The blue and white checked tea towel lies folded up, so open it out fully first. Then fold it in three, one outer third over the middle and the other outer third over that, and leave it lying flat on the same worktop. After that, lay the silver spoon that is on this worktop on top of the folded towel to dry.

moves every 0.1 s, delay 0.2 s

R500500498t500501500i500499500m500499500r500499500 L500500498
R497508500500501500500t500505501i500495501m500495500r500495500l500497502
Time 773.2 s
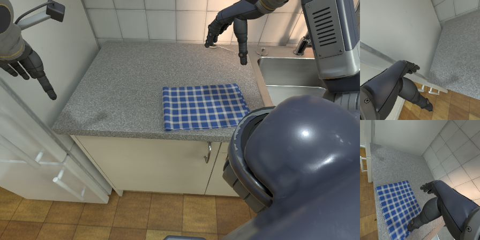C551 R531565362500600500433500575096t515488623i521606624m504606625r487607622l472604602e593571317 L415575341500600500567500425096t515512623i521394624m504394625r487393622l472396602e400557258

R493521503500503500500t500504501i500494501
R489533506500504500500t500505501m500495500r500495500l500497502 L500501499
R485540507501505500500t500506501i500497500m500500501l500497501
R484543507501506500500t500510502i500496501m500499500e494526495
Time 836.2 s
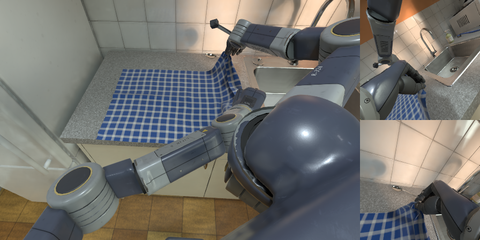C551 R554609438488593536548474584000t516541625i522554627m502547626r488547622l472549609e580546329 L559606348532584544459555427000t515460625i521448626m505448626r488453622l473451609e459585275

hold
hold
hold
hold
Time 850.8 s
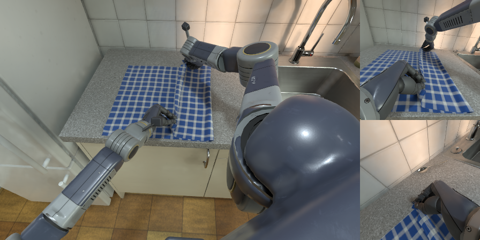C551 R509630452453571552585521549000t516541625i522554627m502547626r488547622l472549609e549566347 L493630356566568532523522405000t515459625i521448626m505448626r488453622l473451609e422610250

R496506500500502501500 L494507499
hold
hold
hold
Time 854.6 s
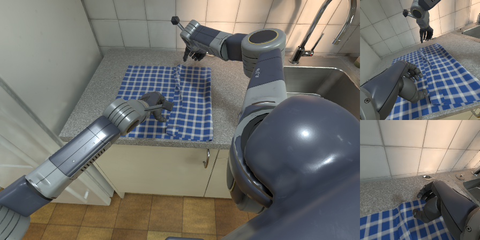C551 R511623448468591527566502575034t515523624i521571626m504572625r488572622l472574609e549559347 L486622358533592521505521402035t515478624i521428625m504428625r488428621l473426609e418591263

L500500498
hold
L504503500498501502500t500508500i500492500m500492500r500492500l500492500
L511507505495503508500t500517500i500484500m500484500r500486501l500483500
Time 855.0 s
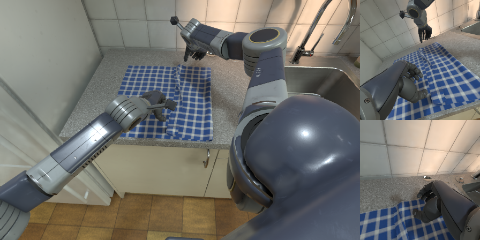C551 R512622447471592524563500577034t515523624i521571626m504572625r488572622l472574609e550558347 L486622358529594520502521402035t515478624i521428625m504428625r488428621l473426609e418588264

L516509509493505513500t500522500i500479500m500482500r500483501l500480498
L518509509492506514500m500485500r500484500
L517508508492506513500
L515508507493505512500
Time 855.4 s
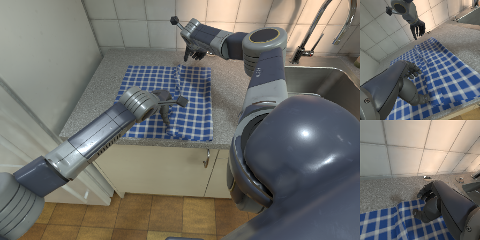C551 R512622447471592524564500577034t515523624i521571626m504572625r488572622l472574609e550558347 L490624360519597513496514401063t515492624i521414626m504414625r487415622l472410609e425584270

L512509506495504509500
L509510504498503506500
L507510503
L505511502500500501500
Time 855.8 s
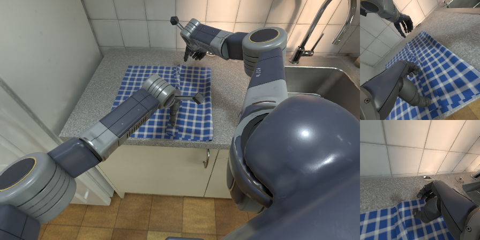C551 R512622447470592524564500577034t515523624i521571626m504572625r488572622l472574609e550558347 L496628363502600501486501401080t515501624i521406625m504406625r487405622l472405607e440578276

L504512501
L504512501
L503510501
L501505500
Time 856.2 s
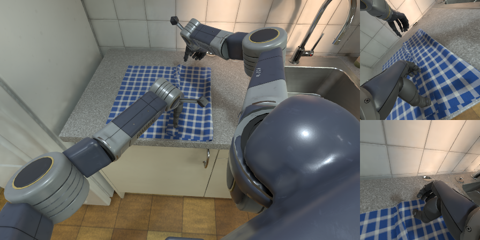C551 R512622447470592524564500577034t515523624i521571626m504572625r488572622l472574609e550558347 L499634365499600500485500401080t515501624i521406625m504406625r487405622l472405607e446579277

hold
hold
L500503499
L500507499
L500508498501500499500
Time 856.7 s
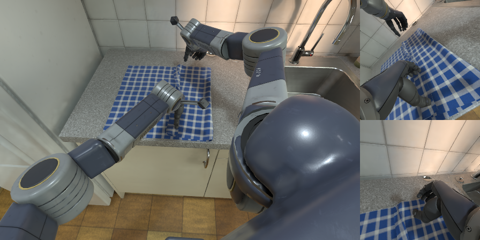C551 R512622447470592524564500577034t515523624i521571626m504572625r488572622l472574609e550558347 L499635366500600500485500401080t515501624i521406625m504406625r487405622l472405607e448579276

L500507498
L500505498
hold
hold
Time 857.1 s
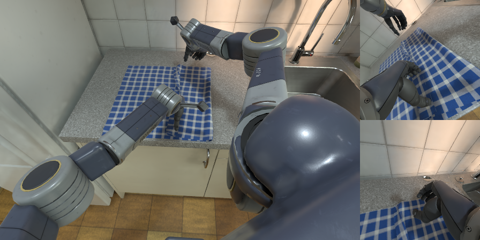C551 R512622447470592524564500577034t515523624i521571626m504572625r488572622l472574609e550558347 L499638366500600501485501401080t515501624i521406625m504406625r487405622l472405607e448581276

hold
L492500499
L485500500e488498499
L482501500
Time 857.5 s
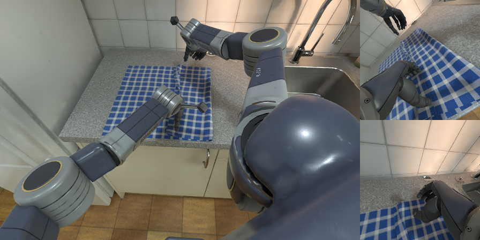C551 R512622447470592524564500577034t515523624i521571626m504572625r488572622l472574609e550558347 L499639366500600501485501401080t515501624i521406625m504406625r487405622l472405607e448581276

L482500500
L483500499
L484500499
L490501499
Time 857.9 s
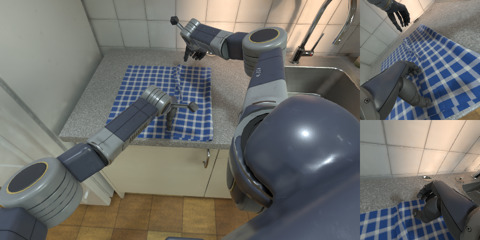C551 R512622447470592524564500577034t515523624i521571626m504572625r488572622l472574609e550558347 L491639366500600501485501401080t515501624i521406625m504406625r487405622l472405607e443581275

hold
L500500499
hold
R499500497500499499500 L500499499
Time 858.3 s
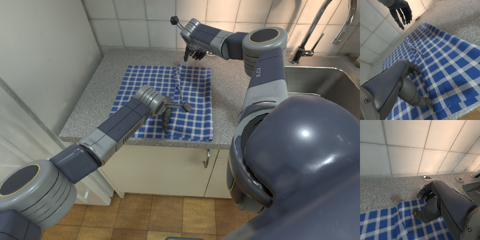C551 R512622447470592524564500577034t515523624i521571626m504572625r488572622l472574609e550558347 L488639366500600501485501401080t515501624i521406625m504406625r487405622l472405607e440582275

R497501492497495495500 L499496499
R496501486495490491500 L499493498
R494502483494488489500e500492499 L499492498
R495502482494488488500e498490500 L499492499
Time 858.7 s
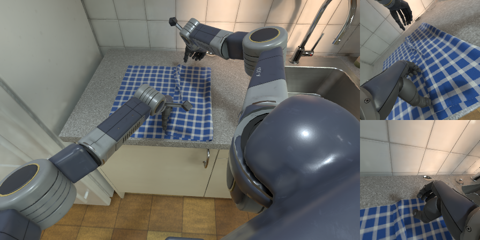C551 R511622445474594520559499580034t515523624i521571626m504572625r488572622l472574609e550558347 L488638366500600501485501401080t515501624i521406625m504406625r487405622l472405607e439582275

R494502483494488488500 L499492499
R495503483494488489500 L498492498
R494503483494489489500 L497493498
R494502483494490489500 L493492497
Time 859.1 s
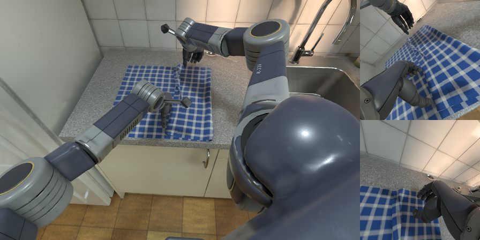C551 R510623438487599509545498589034t515523624i521571626m504572625r488572622l472574609e549554347 L487635366500600501485501401080t515501624i521406625m504406625r487405622l472405607e438580275

R494503481496495493500 L477489494500499500500
R494504480499502498500 L460485490500498500500e465496491
R494504479500505500500 L452485488500497500500e461497487
R494503479500505500500 L451486488500497500500e463497485
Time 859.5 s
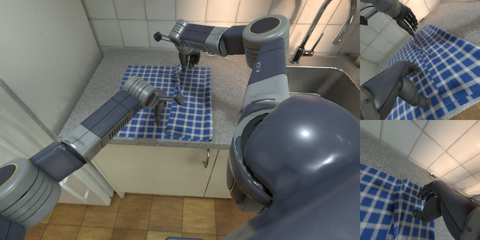C551 R507625431500600500533500594034t515523624i521571626m504572625r488572622l472574609e549552347 L483631365500600501486501401080t515501624i521406625m504406625r487405622l472405607e433579274

R494504480500505500500 L451487488499497500500
R494504481500506500500e499495499 L451487488
R494504482500505500500e499495499 L456488489500498500500
R494503483500504500500e498496500 L460489490500498500500
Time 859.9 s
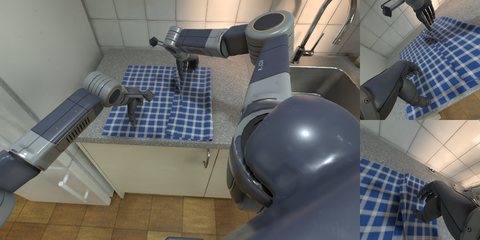C551 R505626421501600501541499591034t515523624i521571626m504572625r488572622l472574609e550550347 L459623360500600501491501400080t515501624i521406625m504406625r487405622l472405607e417578267

R496503485500504500500 L465491491499498500500
R497502488500503500500 L471492493
R498501492 L484495495500499500500
R499500497 L495498498
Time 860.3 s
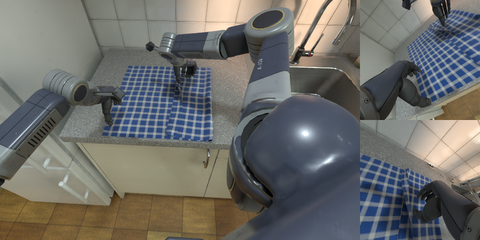C551 R503628415501600501547499588034t515523624i521571626m504572625r488572622l472574609e549549347 L442619357500600500494500400080t515501624i521406625m504406625r487405622l472405607e407577260

hold
hold
hold
L500501498
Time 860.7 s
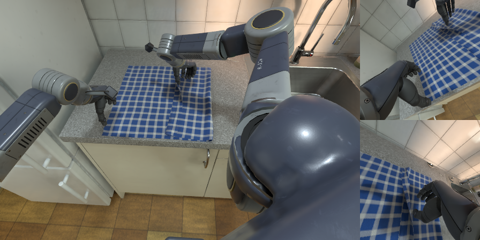C551 R502628414501600501547499588034t515523624i521571626m504572625r488572622l472574609e549549347 L439618356500600500494500400080t515501624i521406625m504406625r487405622l472405607e405577259

R500501499
hold
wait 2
Rt512480500i500511500m500511500r500512501l503503500
Rt512479502i499515501m500515503r501514501l503513498
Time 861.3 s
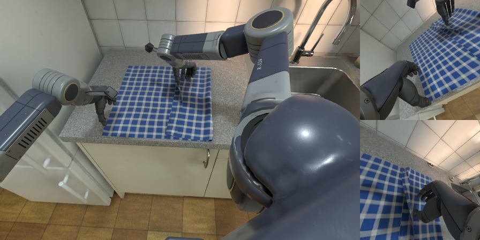C551 R502629414501600501547499588034t515523624i521571626m504572625r488572622l472574609e549549347 L439618356500600500494500400080t515501624i521406625m504406625r487405622l472405607e405577259

Rt511475500i499514500m501515502r500515501l501513498
Rt511476496i499509500m501515501r499515500l498512498
Rt511476493i500507500m501515500r498515499l496512497
Rt511479491i500504500m500515499r499515498l496512496
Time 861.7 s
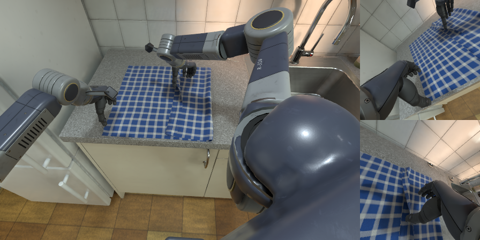C551 R502629414501600501547499588072t527499625i520585626m504587627r488587623l474586608e549549347 L439618356500600500494500400080t515501624i521406625m504406625r487405622l472405607e405577259

Rt513484490i500504500m500515498r499515497l497512496
Rt513491492i500504500m500515497r499515496l497511495
Rt510495494m500515496r499514495l497511494
Rt510499496i500503500m500515495r499514494l497510493
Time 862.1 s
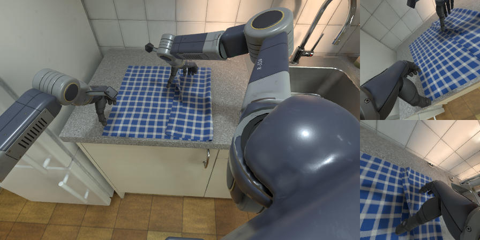C551 R502629414501600501547499588096t543474615i520592627m505606626r486606621l470601603e549549347 L439618356500600500494500400080t515501624i521406625m504406625r487405622l472405607e405577259

Rt510500497i500504500m500515495r499514493l497510493
Rt508501497m500514493r499513492l497509493
Rt510500496i501505499m500514492r499512492l497508493
R500503497499500501500t511499493i501505498m500512493r499509494
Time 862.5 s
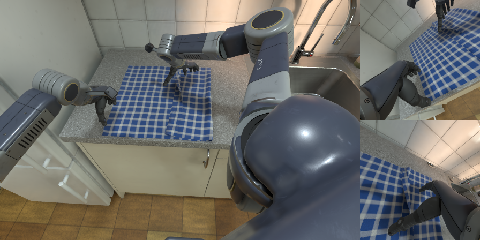C551 R502629414501600501547499588096t556473610i520598627m505626620r485625613l466614595e549549347 L439618356500600500494500400080t515501624i521406625m504406625r487405622l472405607e405577259

R500507496t509499495m500507496l499503496
R500508495499500501500t510498493i500503499m500505498r499504497l499502497
R501508495498500501500t509500494i500499501m500504498r500504497l499502497
R501508495t512500491m500504498l499503496
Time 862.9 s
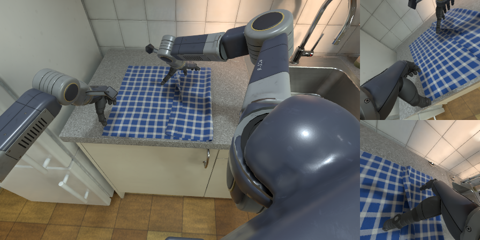C551 R502630413500600499547501588096t568475605i521603625m505639613r484635606l464620590e550550347 L439618356500600500494500400080t515501624i521406625m504406625r487405622l472405607e405577259

R500508495499500501500t512500490i500501500m500504497
R500507495499500501500t509501493i500501500m500504498r500501499
R501507496498500501500t509502494m500503498l499503496
Rt508503494m500502499
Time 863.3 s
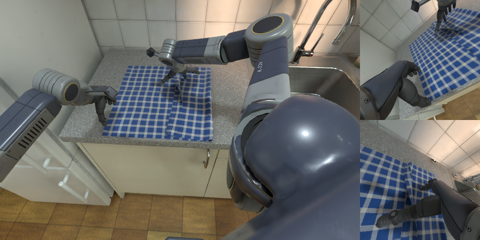C551 R502634411498600497547503588096t583476595i521603625m505644610r484639603l464620589e550552347 L439618356500600500494500400080t515501624i521406625m504406625r487405622l472405607e405577259

Rt510502491
Rt511501487
R500500498t510502488
R500501498t510502487
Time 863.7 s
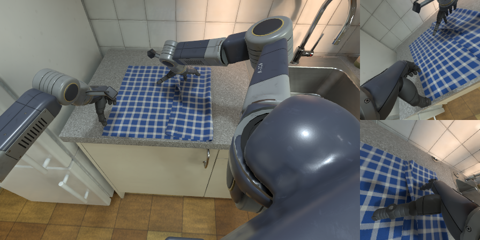C551 R502635411498600495547505588096t594482588i521603625m505647608r484639603l464620589e551553347 L439618356500600500494500400080t515501624i521406625m504406625r487405622l472405607e405577259

R499506499t509504488e496501501
R496511499t508504488e493504502
R490508498t508502486
R484504497t507503487
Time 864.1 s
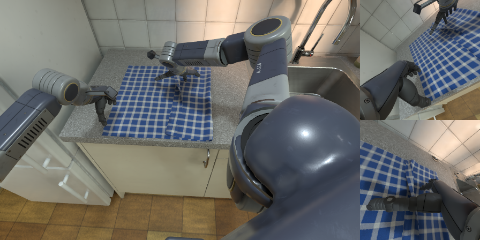C551 R502637411498600495547505588096t607488574i521603625m505647608r484639603l464621589e550553347 L439618356500600500494500400080t515501624i521406625m504406625r487405622l472405607e404577259

R481502496t506503487
R480500495t506502483
R481500493t505502483
R482500490500499500500t504504484
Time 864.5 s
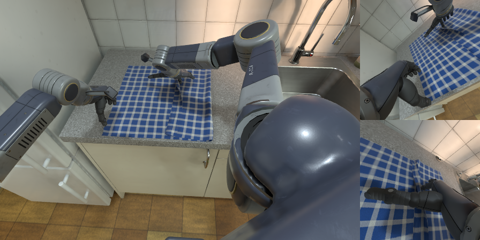C551 R496639410498600495547505588096t615496562i521603625m505647608r484639603l464621589e545555348 L439618356500600500494500400080t515501624i521406625m504406625r487405622l472405607e405577259

R487500485500498500500t503504485e493497501
R492499481499497501500t502504489e502492499
R496499478499496501500t502503492
R498500477499495500500t501502496l500501499
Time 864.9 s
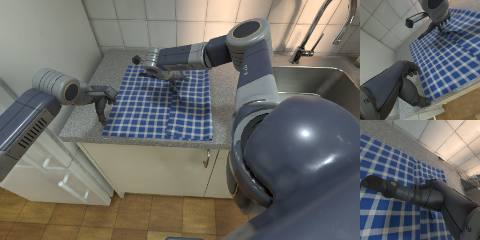C551 R489638406498600495546505589096t621500541i521603625m505647608r484639603l463621588e541555349 L439618356500600500494500400080t515501624i521406625m504406625r487405622l472405607e405577259

R500500478499495500500
R501500480499495500500
R501500480499495500500
R501500480500495501500
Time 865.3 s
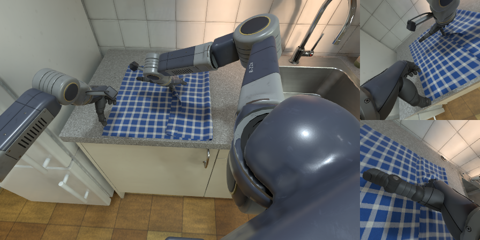C551 R487638397498600494540507592096t623505534i521603625m505647608r484639603l463622587e545552348 L439618356500600500494500400080t515501624i521406625m504406625r487405622l472405607e405577259

R502500481500495501500e507495498
R502500482499495500500l500500501e505494498
R502500482499495500500e505496498
R501501483499495500500l500499501e506497498
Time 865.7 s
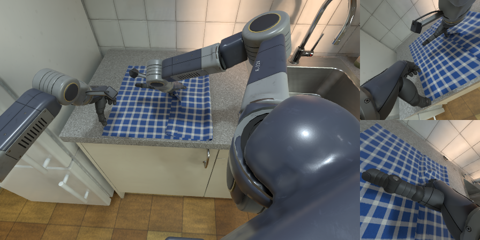C551 R488638387497600493532508595096t623504534i521603625m505647608r484639603l463622587e549551347 L439618356500600500494500400080t515501624i521406625m504406625r487405622l472405607e404577259

R501500489
hold
hold
hold
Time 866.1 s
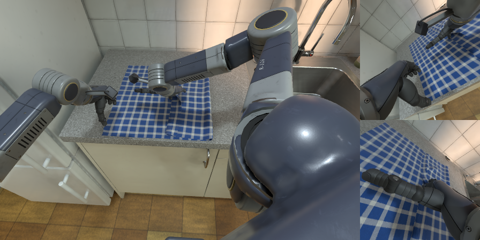C551 R488638382498600492526508596096t623504534i521603625m505647608r484639603l463621588e551549346 L439618356500600500494500400080t515501624i521406625m504406625r487405622l472405607e405577259

hold
R497489500499502500500
R495479500497504501500
R501479499497508501500
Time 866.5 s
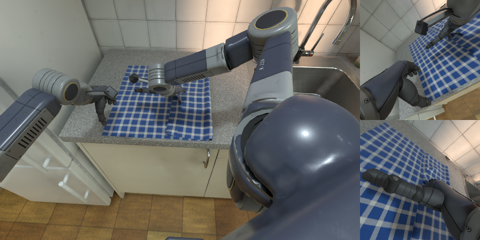C551 R488638382498600491527509596096t623504534i521603625m505647608r484639603l463621588e551549346 L439618356500600500494500400080t515501624i521406625m504406625r487405622l472405607e405577259

R509484498497512501500e504490497
R516491497498514501500
R520497496500515500500e512502497
R522500495500515500500e513512498
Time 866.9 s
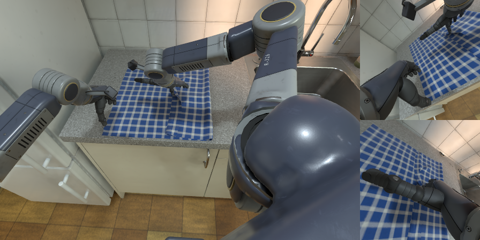C551 R490629382495599488540513591096t623504534i521603625m505647608r484639603l463621588e552545345 L439618356500600500494500400080t515501624i521406625m504406625r487405622l472405607e405577259

R523501495500515500500
R523501495500515500500
R521500496500514500500
R512500497500509500500
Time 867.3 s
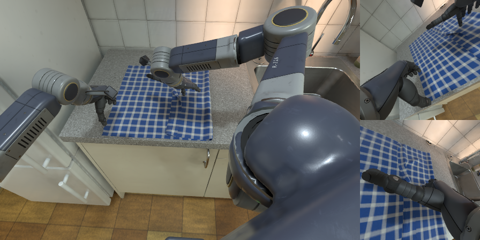C551 R499629380492599489560514579096t623504534i521603625m505647608r484639603l463621588e557547344 L439618356500600500494500400080t515501624i521406625m504406625r487405622l472405607e404577259

R504501498
hold
hold
R497508498500501500500
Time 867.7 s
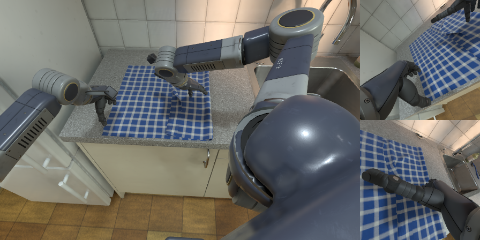C551 R504629380490599490568514572096t623504534i521603625m505647608r484639603l463621588e560547343 L439618356500600500494500400080t515501624i521406625m504406625r487405622l472405607e404577259

R493515497500502500500
R489518497500502500500
R485517498500502500500
R479511497e477508508
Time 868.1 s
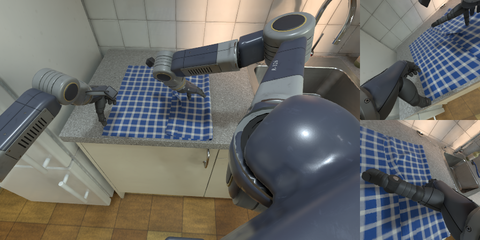C551 R502632379490599490569514571096t623504534i521603625m505647608r484639603l463621588e558550344 L439618356500600500494500400080t515501624i521406625m504406625r487405622l472405607e404577259

R474504497e475502507
R472501498
R472500498
R472500497
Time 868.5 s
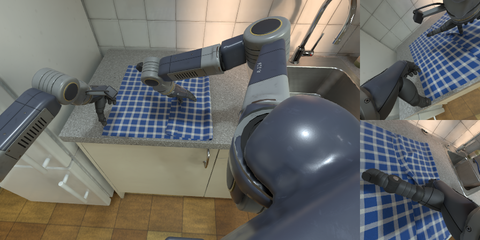C551 R492636379490599490570514570096t623504534i521603625m505647608r484639603l463621588e549553347 L439617356500600500494500400080t515501624i521406625m504406625r487405622l472405607e405577259

R472501496501499500500
R472501496501498500500
R474499495500497500500
R479492494500496500500e484494500
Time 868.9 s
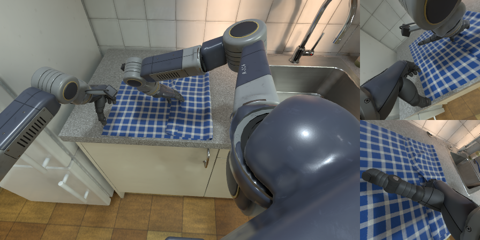C551 R479636378491599490570513570096t623504534i521603625m505647608r484639603l463621588e539555349 L439617356500600500494500400080t515501624i521406625m504406625r487405622l472405607e404577259

R485485492500494500500
R498483489500494500500
R510486485500494501500
R519492484500495501500
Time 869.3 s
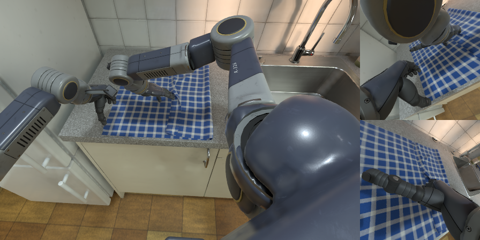C551 R471632375492599490565513575096t623504534i521603625m505647608r484639603l463621588e531554349 L439617356500600500494500400080t515501624i521406625m504406625r487405622l472405607e405577259

R522496483499496500500
R522498482499496500500e524493497
R522499482499496501500e524492496
R523499483499496501500e524491494
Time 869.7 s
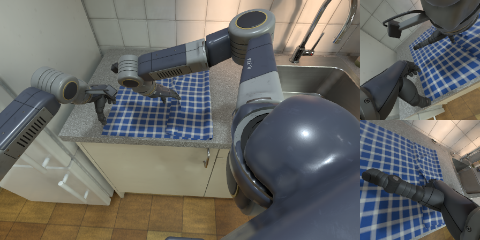C551 R479628368492599488559514580096t623504534i521603625m505647608r484639603l463621588e540550348 L439617356500600500494500400080t515501624i521406625m504406625r487405622l472405607e404577259

R524499483499496500500
R523498482499496500500
R522498482499496500500
R522499483500497500500
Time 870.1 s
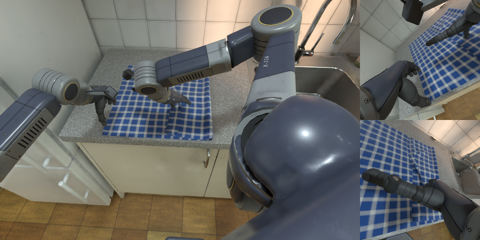C551 R489628361491599487554516583096t623504534i521603625m505647608r484639603l463621588e551547346 L439618356500600500494500400080t515501624i521406625m504406625r487405622l472405607e405577259

R521498484500497500500e520493491
R521498484499496500500e520491489
R519499485499497500500
R512500490499498500500
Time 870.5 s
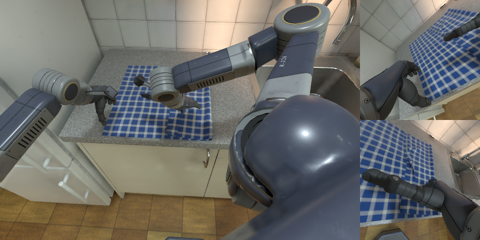C551 R499628354492599486549516586096t623504534i521603625m505647608r484639603l463621588e561545342 L439618356500600500494500400080t515501624i521406625m504406625r487405622l472405607e405577259

hold
R500500499500500500500
hold
R501500501t496494516i500495500m499476513r503475516l505491509 L501501499t500494500i500504500m500504500r500504500l500503501
